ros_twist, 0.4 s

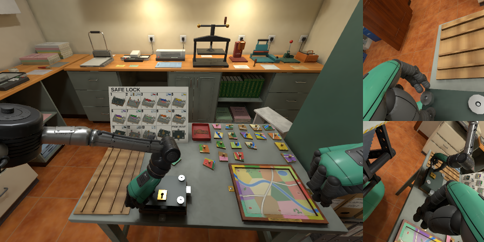R 296 -260 1082, 0 0 -100, -2 100 0, 0, tips 16 61 118, 23 46 124, 5 41 120, -10 42 59, -22 41 53. L 355 170 878, 0 0 -100, 61 -79 0, 33, tips 15 -23 124, 24 -71 125, 6 -71 125, -10 -40 66, -21 -39 60. Base. Head 6 34. Camera 110 9 1397, 80 9 -60, 11 -99 -1

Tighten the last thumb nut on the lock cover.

right_twist: {linear: {x: 0.000, y: 0.000, z: 0.000}, angular: {x: 0.00, y: 0.00, z: 0.00}}
right_gripper: {position: 0.000}
right_thumb: {thumb_x: 0.000, thumb_y: 0.000, thumb_z: 0.000}
right_index: {index_x: 0.000, index_y: 0.000, index_z: 0.000}
right_middle: {middle_x: 0.000, middle_y: 0.000, middle_z: 0.000}
right_ring: {ring_x: 0.000, ring_y: 0.000, ring_z: 0.000}
right_little: {little_x: 0.000, little_y: 0.000, little_z: 0.000}
left_twist: {linear: {x: -0.002, y: 0.001, z: 0.000}, angular: {x: -0.02, y: 0.00, z: 1.47}}
left_gripper: {position: 0.033}
left_thumb: {thumb_x: 0.000, thumb_y: 0.000, thumb_z: 0.000}
left_index: {index_x: 0.000, index_y: 0.000, index_z: 0.000}
left_middle: {middle_x: 0.000, middle_y: 0.000, middle_z: 0.000}
left_ring: {ring_x: 0.000, ring_y: 0.000, ring_z: 0.000}
left_little: {little_x: 0.000, little_y: 0.000, little_z: 0.000}
cmd_vel: {linear: {x: 0.000, y: 0.000}, angular: {z: 0.000}}
head: {pan: 0.00, tilt: 0.00}
